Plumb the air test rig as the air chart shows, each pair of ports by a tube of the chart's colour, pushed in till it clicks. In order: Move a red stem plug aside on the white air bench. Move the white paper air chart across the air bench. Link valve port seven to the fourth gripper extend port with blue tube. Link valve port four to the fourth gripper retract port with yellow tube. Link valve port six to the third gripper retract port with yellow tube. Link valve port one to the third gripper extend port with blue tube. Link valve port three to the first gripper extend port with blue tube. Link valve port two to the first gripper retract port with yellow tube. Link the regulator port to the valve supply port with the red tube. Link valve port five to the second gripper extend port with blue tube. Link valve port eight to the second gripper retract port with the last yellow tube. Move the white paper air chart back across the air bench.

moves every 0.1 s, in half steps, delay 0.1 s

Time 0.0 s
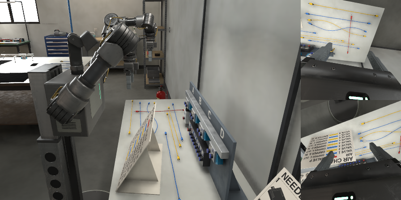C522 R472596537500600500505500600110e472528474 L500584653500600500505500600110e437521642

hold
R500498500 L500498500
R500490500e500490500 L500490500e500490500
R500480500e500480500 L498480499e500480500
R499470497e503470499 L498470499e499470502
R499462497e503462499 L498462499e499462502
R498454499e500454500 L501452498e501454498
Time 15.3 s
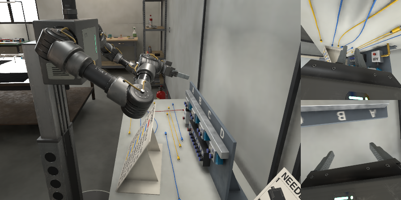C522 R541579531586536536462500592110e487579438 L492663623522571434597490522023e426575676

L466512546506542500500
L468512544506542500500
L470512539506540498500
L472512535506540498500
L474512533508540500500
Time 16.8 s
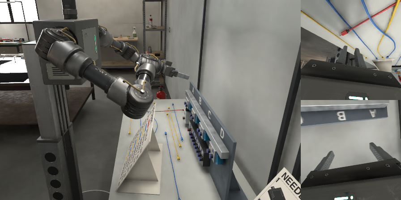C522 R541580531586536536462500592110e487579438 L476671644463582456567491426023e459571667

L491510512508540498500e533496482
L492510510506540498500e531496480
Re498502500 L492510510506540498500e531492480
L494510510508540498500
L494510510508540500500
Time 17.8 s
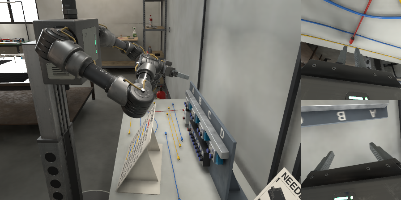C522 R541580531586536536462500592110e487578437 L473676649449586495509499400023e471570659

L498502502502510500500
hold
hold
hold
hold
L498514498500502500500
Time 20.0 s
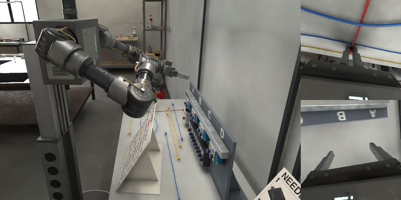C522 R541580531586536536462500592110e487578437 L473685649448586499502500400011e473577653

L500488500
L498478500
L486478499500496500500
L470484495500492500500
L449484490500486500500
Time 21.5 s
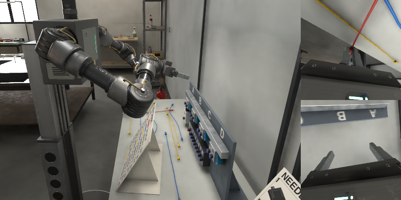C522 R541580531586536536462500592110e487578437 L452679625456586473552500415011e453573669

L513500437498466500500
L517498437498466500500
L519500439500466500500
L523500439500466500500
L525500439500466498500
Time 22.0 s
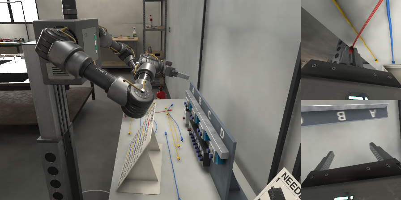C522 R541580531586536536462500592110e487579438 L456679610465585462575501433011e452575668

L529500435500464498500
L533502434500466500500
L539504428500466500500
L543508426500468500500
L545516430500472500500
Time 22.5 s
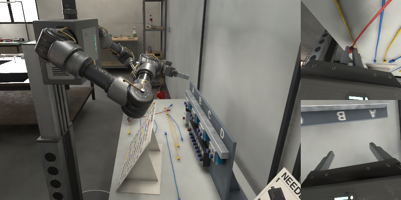C522 R541580531586536536462500592110e487579438 L464679593478586453591501458011e453581664

L539522440500478500500
L530526457500484498500
L521524473500490498500
L511516485
hold
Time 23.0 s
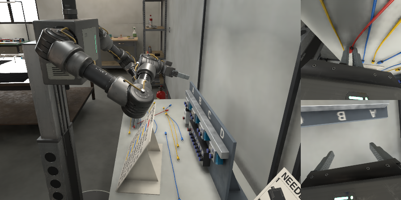C522 R541580531586536536462500592110e487579438 L472685581486586450596500472011e455588657

hold
hold
hold
hold
hold
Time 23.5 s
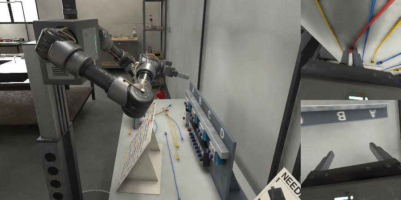C522 R541580531586536536462500592110e487579438 L472685581486586451596500472011e455588657

hold
hold
hold
hold
hold
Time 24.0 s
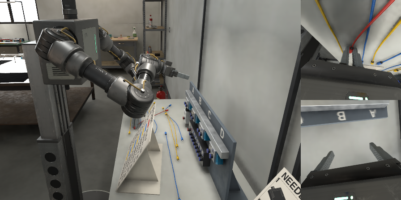C522 R541580531586536536462500592110e487579438 L472685581486586451596500472011e455588657

hold
hold
hold
hold
hold
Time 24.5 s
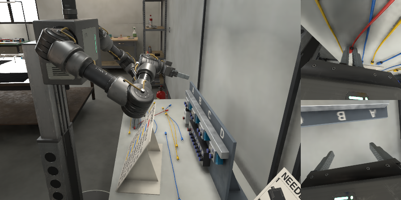C522 R541580531586536536462500592110e487579438 L472685581486586451596500472011e455588657

hold
hold
hold
hold
hold
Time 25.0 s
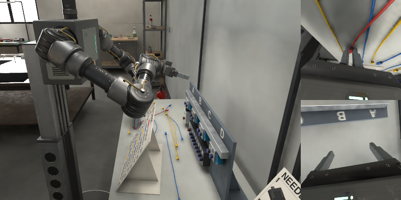C522 R541580531586536536462500592110e487579438 L472685581486586451596500472011e455588657

hold
L500500500500500500515
L500500500500500500512
hold
hold
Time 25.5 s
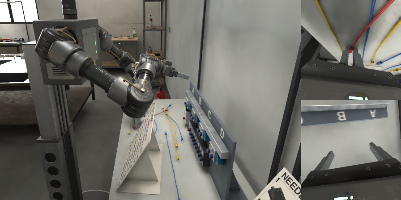C522 R541580531586536536462500592110e487579438 L472685581486586450596500472026e455588657

hold
hold
hold
hold
hold
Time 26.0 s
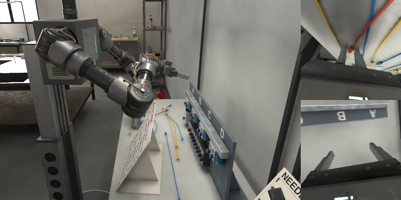C522 R541580531586536536462500592110e487579438 L472685581486586450596500472023e455588657

hold
hold
hold
hold
hold
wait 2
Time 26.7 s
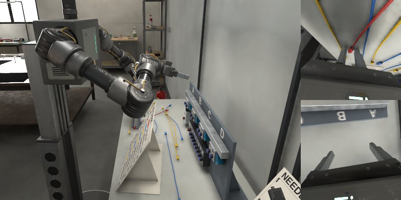C522 R541580531586536536462500592110e487579438 L472685581486586450596500472023e455588657

hold
hold
hold
L500486500
L500470502
L498452510
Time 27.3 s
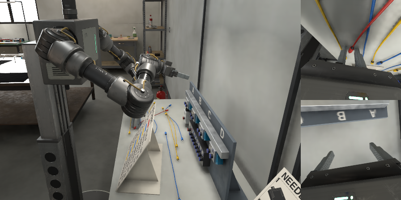C522 R541580531586536536462500592110e487579438 L472683581486586450596500472023e455587658

L497442518e500460532
L497434530e496448540
L498432540
L500440540
L500454532
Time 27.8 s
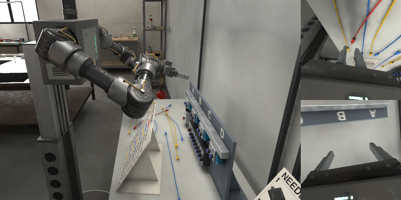C522 R541580531586536536462500592110e487579438 L472668588486586451596500472023e453575668

L499476518
L500490506
hold
hold
hold
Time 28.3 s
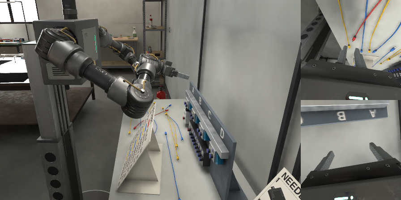C522 R541580531586536536462500592110e487579438 L472664591486586451596500472023e452573670

B500500496
B501500485
B501500469
R502500494 B502500453
B502500442
L501500496 B503500434
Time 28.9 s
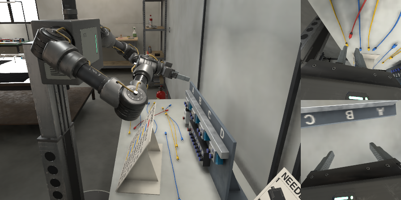C522 R541579516590536526472500596110e475579426 L479664583481586452593500462023e470573661

B503500430
R498500499 L500500498 B503500431
B503500437
B502500446
B502500458
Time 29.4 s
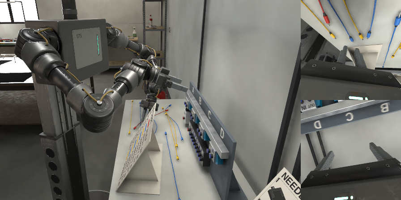C522 R535580479593536504496500600110e450579409 L491664559469586459581500441023e502573638

R500498504 L499498503 B501500474
B501500490
R502500508 L500500504
hold
L499500503
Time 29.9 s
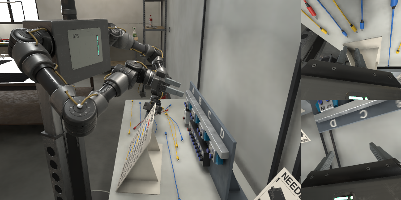C522 R532580471593536498503500600110e445579407 L493664553467586461576500435023e507573633

hold
hold
hold
hold
R500500500500500500460 L500500500500502500521
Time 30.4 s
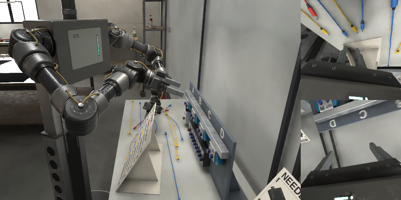C522 R532580471593536498503500600110e445579407 L493664553467586461577500436023e507573633

R497502499501502502460 L499498498496510497500
R491506496502504504460 L500496496492520497500
R480518487504506507460 L504494494488530495500
R471526479505510511460 L507492492486534494500
R460536469507514514460 L510490488486538494500
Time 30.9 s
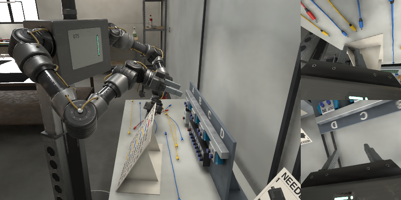C522 R530582469592539496505499600064e440591414 L494663552463584461566494425029e508573631

R452542462508514516467 L511488486486538494500
R448544459507514514500 L514488484486540494500
R448544459507514514500 L518486482486538494500
R448542459504514513500e443550547 L521482479487538496500
R449548461507514514500 L521480476487536496500
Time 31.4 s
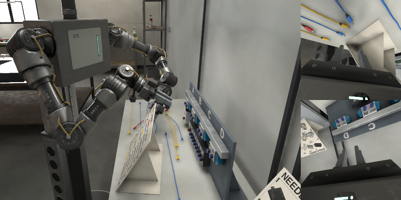C522 R518592460585551489517494598024e422614433 L497660549455582464537481409044e514572624

R450546462507514514500 L522478473486536494500
R448546463507514514500 L525476470486538494500
R446546464505514515500 L525472465486538494500
R446546464505514515500 L526468462486538494500
R446548464507514514500 L527466455486538494500
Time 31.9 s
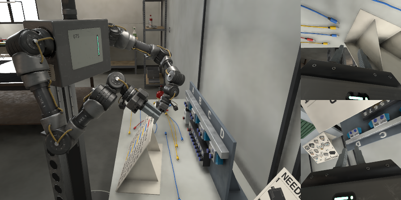C522 R505604451577562483529491595024e409622441 L503654542448580469506468406044e521570613

R445548467507514514500 L527462451486540494500
R445550467508516516500 L525458447486540494500
R445550467508516516500 L521456445487538493500e534466425
R445550470508516516500 L520454441487536493500e536454419
R445548471506516517500 L518452437486536494500e534448416
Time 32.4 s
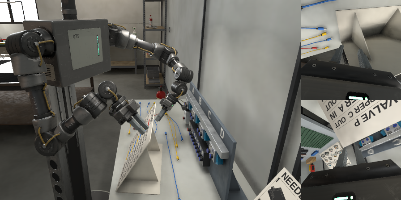C522 R492616443566572478542489590024e395625445 L509644529444580478473457414044e529563595

R444548472508516516500 L516450434486538494500e528448412
R445548471508516516500 L512450431486538494500e522444411
R444550472508516516500 L509448428486538494500e518444406
R445550474506516517500 L506448428486538494500e511442405
R443550475509516518500 L500448428486538494500e503440409
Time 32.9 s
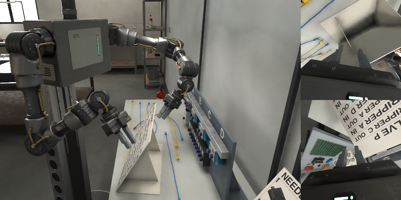C522 R478629436552582476555490583024e384626448 L513632512442580487446450433044e534549573

R443552475509516518500 L495450427486538494500e495444411
R444550477508516516500 L490454431486536494500
R444548477506514517500 L486458436486538494500
R444548477506514517500 L481464440485538492500
R442550478508516516500 L477470445485538492500
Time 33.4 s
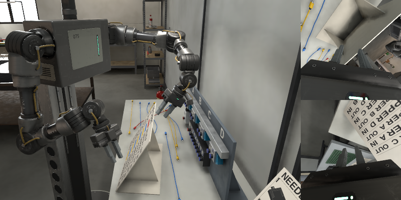C522 R464641430536590476566493575024e375627452 L511620495443582495425446461044e532538552

R442548478508516516500 L475478454486538494500
R445546479508516516500 L473486464486536494500
R450542480505514515500 L476496474486536494500
R458538483504512513500 L478502482486534494500
R466530486504508509500 L484504490488530495500
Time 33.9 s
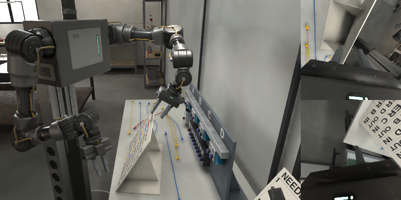C522 R451652425521595478576498565024e368626455 L505617485448585502415448493044e528532540

R474522488504506507500 L489506496491522496500
R486512494 L496506500495512498500
R495504498
hold
hold
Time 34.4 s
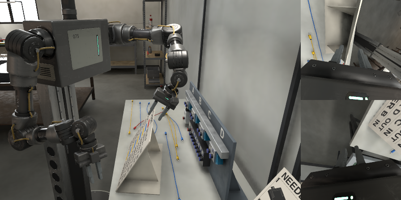C522 R446657423516597480578500562024e366626456 L503618484450587504414450508044e527532539

L487516500
L474532502500498500500
L468546503
L471548501500498500500
L474544502
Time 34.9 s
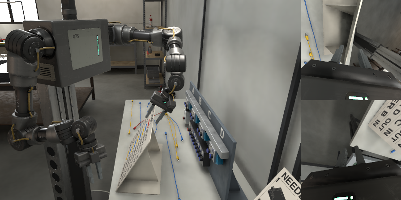C522 R446656423516597480578500562024e366626456 L498624485450587504414450507044e527538539

L479536502
L487522502
L492514502
hold
hold
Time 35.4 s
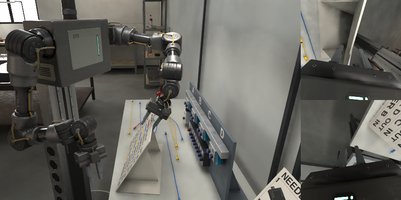C522 R446656423516597479578500562024e366626456 L495631485450587504414450506044e527542539

hold
L500500500500500500460
L500500500500500500460
L500500500500500500460
L500500500500500500464
hold
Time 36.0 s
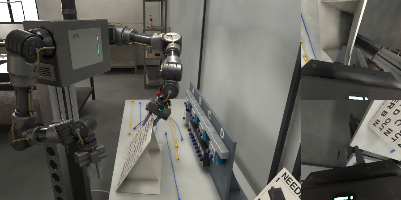C522 R446656423516597479578500562024e366626456 L495631485450587504414450506015e527542539

hold
hold
hold
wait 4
L500496500
hold
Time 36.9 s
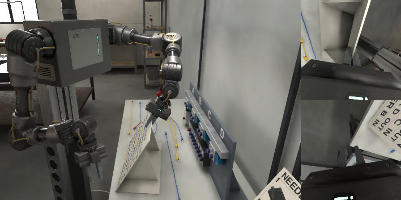C522 R446656423516597480578500562024e366626456 L495631485451587504413450506003e527542539

hold
L498498501
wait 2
L500480500
L500464504501498502500
L496448515501492502500
L492444533501484502500
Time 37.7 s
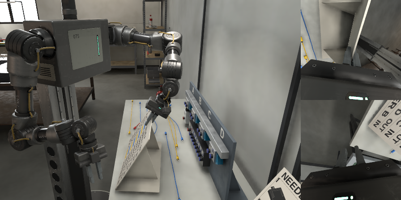C522 R446657423516597480578500562024e366626456 L495627485450587503413450505003e528539541

L491452558499474503500
L491466581499466503500
L491472598499462503500
L495466601501464502500
L499462601502464504500e508484641
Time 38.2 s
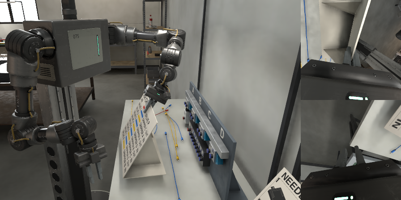C522 R446656423516597480578500562024e366626456 L493617503452587489415450483003e535539572

L502462597502466504500
L505466589501468502500
L506472580501472502500
L506476566501476502500
L504480552501482502500
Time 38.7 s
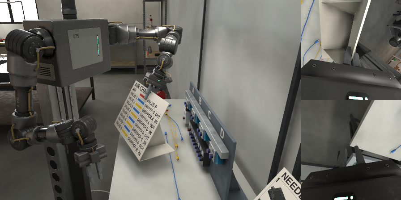C522 R446656423516597480578500562024e366626456 L494609525456587477424450460003e532535603

L501486529500490500500
hold
hold
R499500498
L500498500499500503500
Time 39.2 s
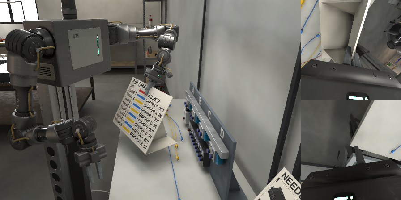C522 R446656423516597480578500562024e366626456 L494607530457587474426450455003e531534608

hold
hold
B500500502
B502500509
B504500518
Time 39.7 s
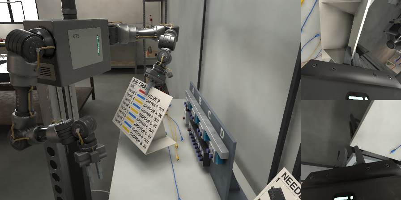C522 R447656423516597480578500563024e367626456 L494607530457586474427450454003e530534610

B506500529
R504500503 L504500503 B508500538
B510500547
B512501554
B513501561
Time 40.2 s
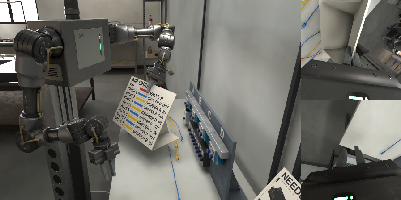C522 R464656429519597482569500572024e383626450 L497607542461586468433450445003e521534627

B514501567
L498498501 B516501573
R500498502 L498498502 B517501577
B517501579
B517501581
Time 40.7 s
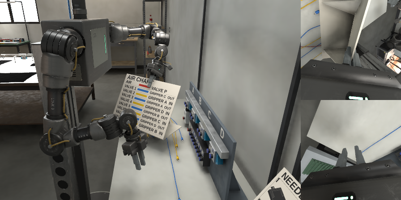C522 R496656448523597488547500588024e412626447 L497607565471586459450450429003e497534655

B517501582
B517502582
R500500500 B517501579
B516501575
B515501572
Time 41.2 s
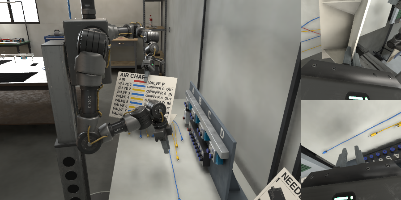C522 R524656479526597495519500598024e444626452 L490607591484586452474449418003e463534676

B514501566
B514501561
B511501552
R499500497 B509501545
B508501536
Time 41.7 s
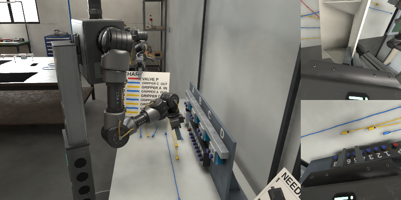C522 R538656507526597501496500600024e465626462 L480607608495586450493449414003e436534684

B506501527
R499500497 L502498497 B504500517
hold
hold
R499500497
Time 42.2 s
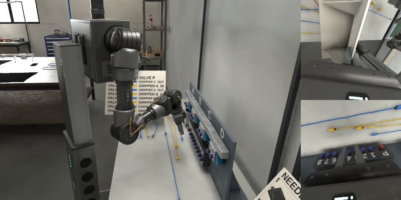C522 R541656516526597503489500599024e470626465 L476607613499586449499449414003e430535686

hold
hold
hold
L514502511500492500500
L529504522500484500500
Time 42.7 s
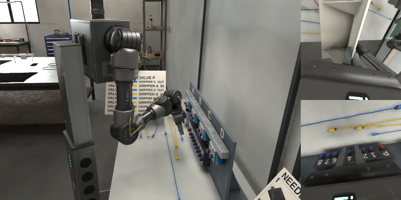C522 R541656515526597503489500599024e470626465 L476607613499586450499450414003e430535686

L541504536500474500500
L547502547500468500500
L550498560498464499500
L551496570498462499500
L550496577500462500500
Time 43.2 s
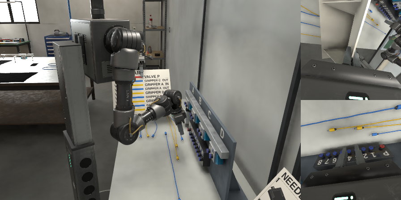C522 R541656515526597503489500599024e470626465 L487608624512586451521449416003e425536687

L552498580500462500500
L555500587501462498500e490494505
L559500592501462498500
L564502595500460500500
L567504594500460500500
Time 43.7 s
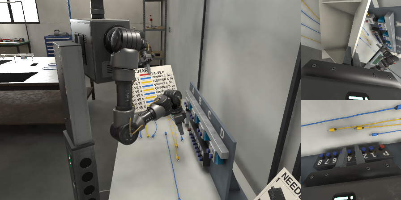C522 R541656515526597503489500599024e470626465 L501608646527586458547450427003e423535687

L572508590500460500500
L577508589501460498500
L579512582500462500500
L580512576500462500500
L584514567500460500500
